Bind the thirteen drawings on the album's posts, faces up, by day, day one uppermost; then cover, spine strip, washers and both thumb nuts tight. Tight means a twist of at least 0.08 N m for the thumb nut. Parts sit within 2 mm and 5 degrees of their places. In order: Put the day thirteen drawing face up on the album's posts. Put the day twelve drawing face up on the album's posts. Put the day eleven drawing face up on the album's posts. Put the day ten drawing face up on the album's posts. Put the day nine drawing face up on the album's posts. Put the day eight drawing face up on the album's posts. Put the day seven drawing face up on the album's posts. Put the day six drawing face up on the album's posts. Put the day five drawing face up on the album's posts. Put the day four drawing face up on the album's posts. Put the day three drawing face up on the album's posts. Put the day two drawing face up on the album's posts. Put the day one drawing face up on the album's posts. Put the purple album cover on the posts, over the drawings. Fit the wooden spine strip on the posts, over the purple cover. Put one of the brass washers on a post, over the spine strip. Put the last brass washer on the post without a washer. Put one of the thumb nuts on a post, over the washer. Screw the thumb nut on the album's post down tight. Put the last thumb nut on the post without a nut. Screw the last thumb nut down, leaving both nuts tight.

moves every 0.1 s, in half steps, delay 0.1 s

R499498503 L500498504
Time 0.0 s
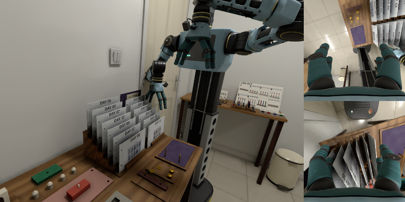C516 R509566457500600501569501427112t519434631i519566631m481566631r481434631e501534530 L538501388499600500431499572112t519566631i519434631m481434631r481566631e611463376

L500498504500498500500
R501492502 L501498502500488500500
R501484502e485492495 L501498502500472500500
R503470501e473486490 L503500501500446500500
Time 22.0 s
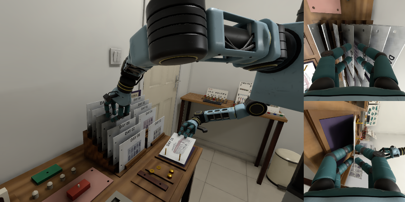C516 R549599427439529426483404476002t519491630i519509631m481509631r481491631e643549435 L464562391466592519421461547012t519514631i519486631m481486631r481513631e509489311

R496520493525502476500t500496500i500504500m500505500 L500526500
R497518495519502482500 Lt500495500i500505500m500505500r500496500
R505514504513500487500i500501500 L502506499
R514508515 Lt500495500i500505500m500505500
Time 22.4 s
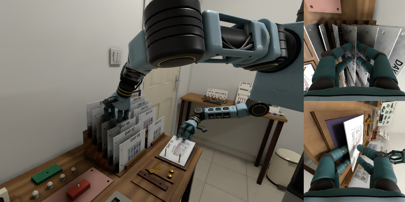C516 R548603426444546431471411465012t519486631i519513631m481514631r481486631e646550436 L463566391466592519421461547008t519512631i519488631m481488631r481512631e508490313

R523502528503500498500 L503498501498500497500t500495500i500505500m500506500r500496501
R528496535501500502500 L503494501495500491500t500495500i500505500m500506500r500496501
R527490533500500507500 L500482500488500479500t500499500i500501500m500501500r500495500
R521482525499498514500 L500470500480500470500t500493497i500510496m500510496r500491496
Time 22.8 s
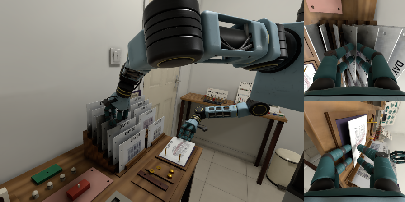C516 R551603430444548432470412463012t519486631i519514631m481514631r481486631e648550438 L463566391468593518420463547000t519508632i519491632m481492632r481509632e508490313

R515468517498496524500 L498452501475500461500t500481489i500528483m500528482r500474483
R513454513497494534500 L499434503475500457500t500472480i500541466m500541465r500462468e473500560
R512438512496492544500 L500414504479500464500t500470478i500542461m500543460r500459463e478494550
R512428509495492551500t500494500i500506500m500506500r500494500 L504398502485500474500r500460464e484486535
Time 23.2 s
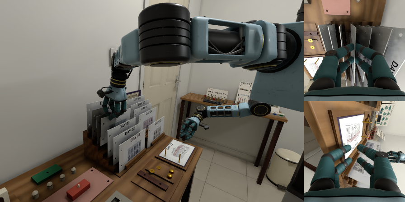C516 R553598433440540431482409463012t519486631i519514631m481514631r481486631e651550438 L463559391487599506415486550000t519505630i519494631m481494631r481505630e505491319

R512422509497492558500 L505394501491500484500t500472480m500542461r500461465
R513416511496492560500 L506396499
R511416510496490560500 L513414502496500493500
R508418509493490560500 L524434505495500491500
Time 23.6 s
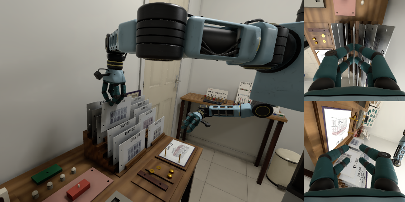C516 R555586435434520427510407464023t519480631i519519631m481520631r481481631e654551437 L463544391496600501414496551000t519505629i519494631m481494631r481505630e503489323

R510422508494490557500 L545462513490500483500
R513428506495492551500 L568488518485500474500
R514440504497494541500 L596514525478500462500
R511454503498496532500 L619534529471500455500
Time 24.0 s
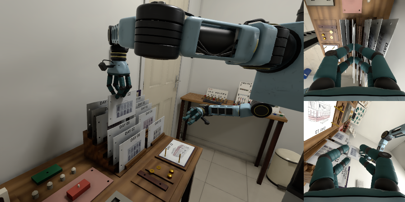C516 R556574436435500424538413468024t519480631i519520631m481520631r481480631e652551436 L470538393505600496414506551000t519505629i519494631m481494631r481505630e502488326

R508470502498496520500 L636548534467500448500
L643556538466500443500e486520583
R504492500499498505500 L649562540465500441500e490528589
L650564542464500440500
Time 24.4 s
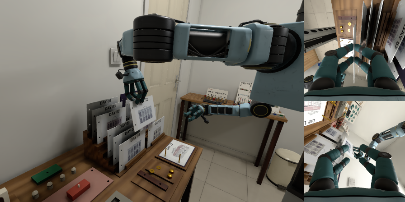C516 R557569436437492423548418469024t519480631i519520631m481520631r481480631e651551436 L491545398532593480420537547000t519505629i519494631m481494631r481505630e500490336

R503498498 L649564540465500441500t500473481i500542461
L644562536466500443500
L632554531470500448500
L614544528475498457500
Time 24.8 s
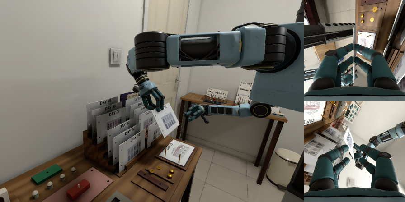C516 R557569436437491423549418470024t519480631i519520631m481520631r481480631e651551436 L513555404557574464436567538000t519505629i519494631m481494631r481505630e500496349

L585530522482498469500
L558520515488498479500
L532510507
L517504502
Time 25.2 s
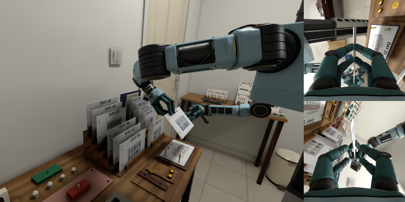C516 R557569436437491423549418470024t519480631i519520631m481520631r481480631e651551436 L526559408569559458449581530000t519505629i519494631m481494631r481505630e502503358

hold
L504500500502500499500
hold
hold
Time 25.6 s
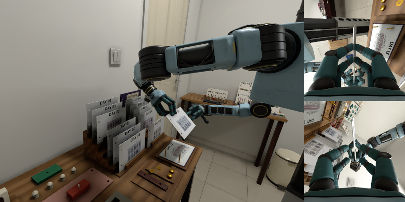C516 R557569436437491423549418470024t519480631i519520631m481520631r481480631e651551436 L527560408570558457450582529000t519505629i519494631m481494631r481505630e502504359

R499498494
R492496486501500502500 Lt500474482i500542460m500542460
R481494472503500505500
R474494460502500508500
R469494456502500508500
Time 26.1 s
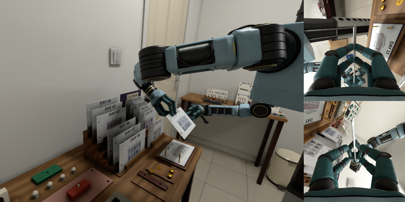C516 R556568435437491423549418470024t519480631i519520631m481520631r481480631e650551435 L527560408570558458450582530000t519505629i519494631m481494631r481505630e502504359

R470494457502500508500
R479494468
R488496479t500504500i500495500m500496500r500505500
hold
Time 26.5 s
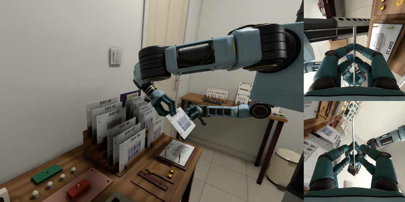C516 R551567428438489422553421469024t519480631i519520631m481520631r481480631e647552432 L527560408570558458450582530000t519505629i519494631m481494631r481505630e502504359

R501498495m500496500r500505500
Rt500504500i500495500m500496500r500505500
Ri500495500m500496500r500505500 L503498498
Rt500504500i500495500m500496500r500505500
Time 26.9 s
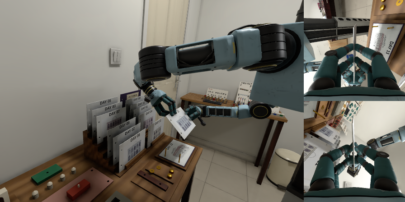C516 R550567427438489422553421468015t519484631i519515631m481516631r481485631e647552431 L527560408570558458450582530000t519505629i519494631m481494631r481505630e502504359

Rt500504500i500495500m500496500r500505500
Ri500495500m500496500r500505500
Rt500504500i500495500m500496500r500505500
Rt500504500i500495500m500496500r500505500
